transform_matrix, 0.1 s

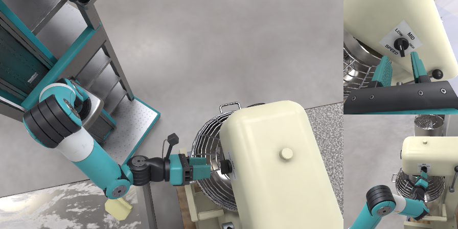R 753 -38 1384, 80 59 -9, 35 -35 87, 40. Camera 693 -123 2137, -14 21 -97, 83 55 0
matrix: -0.481 0.354 0.802 0.753 0.727 -0.350 0.591 -0.038 0.490 0.867 -0.090 1.384; gripper: 0.040

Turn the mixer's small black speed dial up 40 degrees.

matrix: -0.481 0.354 0.802 0.769 0.727 -0.350 0.591 -0.025 0.490 0.867 -0.089 1.384
